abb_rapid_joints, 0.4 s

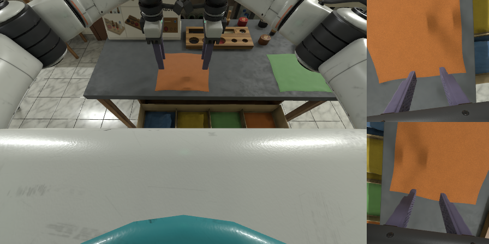R joints 84 11 -78 54 79 -95 -48, 592 -94 876, 0 0 -100, 100 0 0, 51. L joints 86 11 -82 54 83 -93 -49, 594 96 875, 0 0 -100, -100 1 0, 51. Torso joints 312. Base. Head 0 66. Camera 129 0 1257, 41 0 -91, 0 -100 0
T_ROB_R: MoveAbsJ [84.2,10.6,-77.9,53.6,79.0,-95.5,-48.1], vmax, fine, tool0;
T_ROB_R: g_MoveTo 51.3;
T_ROB_L: MoveAbsJ [86.2,11.3,-82.5,53.8,83.0,-93.0,-48.5], vmax, fine, tool0;
T_ROB_L: g_MoveTo 51.1;
Set_torso [311.9];
Set_base [0.0,0.0,0.0];
Set_head [0.0,65.9];

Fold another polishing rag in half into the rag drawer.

T_ROB_R: MoveAbsJ [82.5,7.5,-78.5,46.3,77.5,-92.4,-52.2], vmax, fine, tool0;
T_ROB_L: MoveAbsJ [84.2,7.2,-83.0,45.1,81.5,-90.1,-53.0], vmax, fine, tool0;
Set_base [0.2,0.0,0.0];
